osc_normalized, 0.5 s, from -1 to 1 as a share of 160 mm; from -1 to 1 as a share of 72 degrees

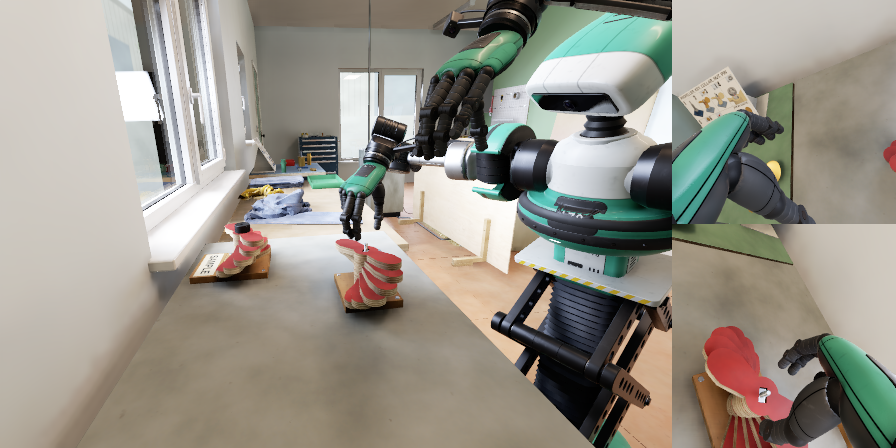R 482 -247 149, -1 0 -100, 97 25 -1, 63, tips 16 8 125, 23 85 126, 6 86 125, -10 41 65, -22 39 57. L 524 -9 332, 0 0 -100, -100 0 0, 96, tips 15 12 123, 21 -106 124, 4 -106 125, -13 -107 122, -28 -104 102. Base. Camera 897 276 362, -52 -80 -29, -84 55 -2

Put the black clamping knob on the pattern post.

[-0.337, -0.337, -0.055, 0.006, 0.000, 0.438, -0.30, 0.000, 0.000, 0.000, 0.000, 0.000, 0.000, 0.000, 0.000, 0.000, 0.000, -0.006, 0.007, -0.001, 0.000, 0.009, 0.000, 0.000, 0.000, 0.000, 0.000, 0.000, -1.00, 0.000, 0.000, 0.000, 0.000, 0.000, 0.000, 0.000, 0.000, 0.000, 0.000, 0.000, 0.000, 0.000, 0.000, 0.000, 0.000, 0.000, 0.000]
